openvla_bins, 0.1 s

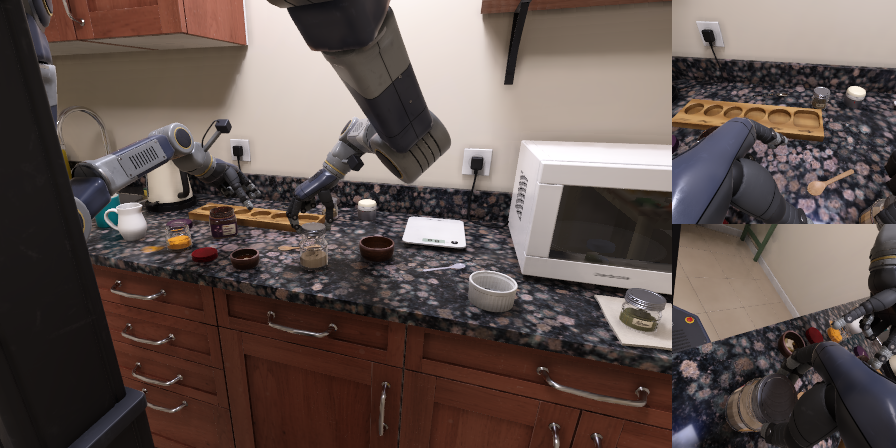R -57 5 874, 1 93 38, -98 8 -16, 52, tips 16 11 125, 24 79 125, 7 77 125, -10 43 56, -22 42 51. L -214 -64 914, 59 73 33, 9 35 -93, 92, tips 16 8 124, 23 -97 127, 6 -101 126, -10 -41 66, -21 -39 60. Base. Camera 409, -1 -94 -35

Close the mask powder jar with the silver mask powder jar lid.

128 131 129 128 128 128 98 128 128 128 128 128 128 128 128 127 128 128 128 128 128 128 128 128 128 128 128 128 244 128 128 128 128 128 128 128 128 128 128 128 128 128 128 128 128 128 128
